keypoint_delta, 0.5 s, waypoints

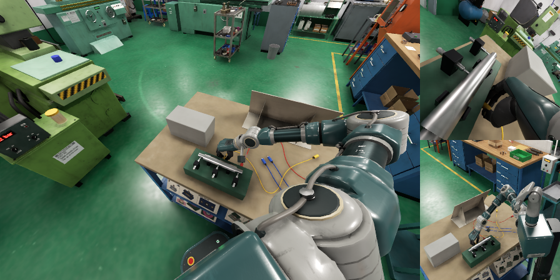R 70 637 379, 0 100 -1, -93 0 37, 9, tips 16 31 124, 24 56 125, 6 54 125, -10 43 56, -22 42 51. Base. Head -30 52. Camera 686, 0 79 61, 100 0 0

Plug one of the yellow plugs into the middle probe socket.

R500501501506499497495499501t500496500i500503500m500503500r500500500l501500500 B500500500 E501500
